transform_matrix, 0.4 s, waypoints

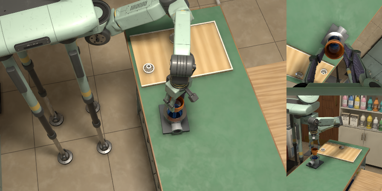R 420 -441 167, 1 0 -100, -92 -40 -1, 57. Camera 119 -1011 1423, 13 44 -89, 95 -31 -1
matrix: 0.401 -0.916 0.007 0.420 -0.916 -0.401 0.002 -0.441 0.001 -0.007 -1.000 0.167; gripper: 0.057

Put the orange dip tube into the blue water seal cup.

matrix: 0.402 -0.916 0.006 0.420 -0.916 -0.402 0.000 -0.441 0.002 -0.005 -1.000 0.151; gripper: 0.048
